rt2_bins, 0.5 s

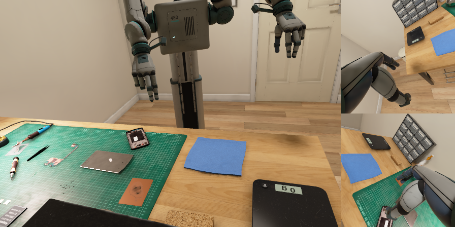R 577 -157 209, 0 1 -100, 100 10 0, 78, tips 15 1 122, 24 94 122, 6 94 123, -9 31 79, -18 32 71. L 506 324 271, 0 0 -100, -100 -5 0, 78, tips 15 -1 122, 23 -94 122, 6 -94 123, -9 -32 78, -19 -32 71. Camera 1307 -82 479, -90 -3 -44, 3 99 -13

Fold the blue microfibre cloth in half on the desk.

0 136 164 95 141 127 122 136 128 138 128 128 114 129 128 111 128 128 128 128 128 128 128 171 77 79 129 129 77 137 128 118 128 128 143 129 128 145 128 128 128 128 128 128 128
